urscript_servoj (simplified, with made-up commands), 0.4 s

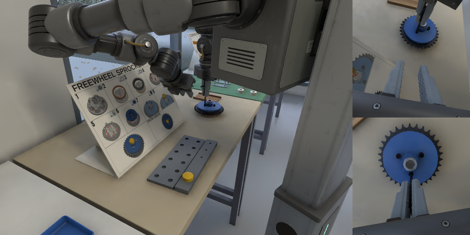R joints 96 12 -121 115 -60 -8 -82, 418 -112 980, 1 0 -100, -100 -4 -1, 5. L joints 78 36 -112 135 -23 -39 -92, 374 38 1030, 24 -66 -71, -94 -34 0, 24. Torso joints 878. Base. Camera -264 600 1358, 70 -56 -45, -63 -78 0
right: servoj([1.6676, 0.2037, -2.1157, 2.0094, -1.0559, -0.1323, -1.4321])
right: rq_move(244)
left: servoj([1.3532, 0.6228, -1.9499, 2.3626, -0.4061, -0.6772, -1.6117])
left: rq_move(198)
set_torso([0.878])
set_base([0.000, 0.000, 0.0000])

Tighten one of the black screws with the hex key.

right: servoj([1.6138, 0.2283, -2.0384, 1.9913, -1.1396, -0.1420, -0.4882])
right: rq_move(254)
left: servoj([1.3503, 0.6239, -1.9497, 2.3608, -0.4039, -0.6762, -1.6162])
set_torso([0.879])
set_base([0.000, 0.000, -0.0001])
